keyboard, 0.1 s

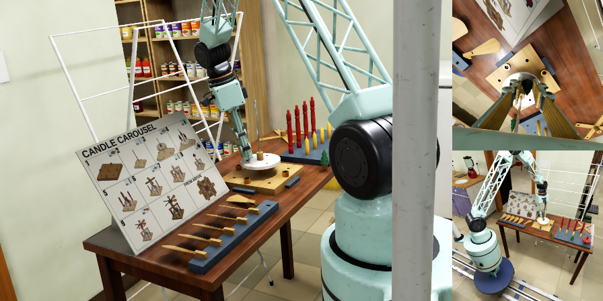R 10 473 1415, 20 98 4, -20 0 98, 29. Base. Camera 579, -3 31 95, 99 11 0

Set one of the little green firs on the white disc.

> z19
